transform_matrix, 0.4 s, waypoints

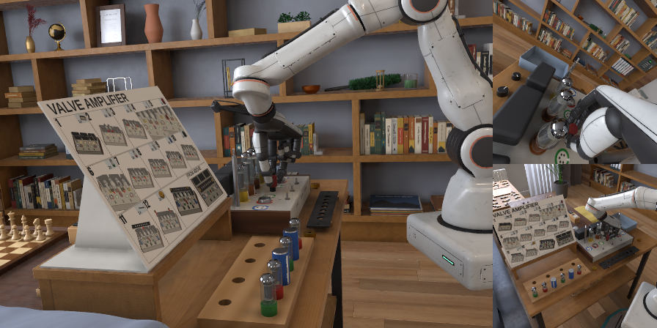R 498 -247 878, 1 0 -100, -58 -82 0, 17, tips 20 44 176, 34 83 178, 9 82 177, -14 57 86, -29 57 78. Base. Camera 699 1028 1178, -10 -98 -20, -99 12 -6
matrix: 0.817 -0.577 0.008 0.498 -0.577 -0.817 -0.003 -0.247 0.008 -0.002 -1.000 0.878; gripper: 0.017; thumb: 0.020 0.044 0.176; index: 0.034 0.083 0.178; middle: 0.009 0.082 0.177; ring: -0.014 0.057 0.086; little: -0.029 0.057 0.078
base: 0.000 0.000 0.000

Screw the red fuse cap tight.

matrix: 0.706 -0.708 0.003 0.498 -0.708 -0.706 -0.002 -0.247 0.004 -0.001 -1.000 0.877; gripper: 0.001; thumb: 0.023 0.058 0.173; index: 0.033 0.076 0.176; middle: 0.009 0.077 0.175; ring: -0.015 0.058 0.081; little: -0.030 0.058 0.073
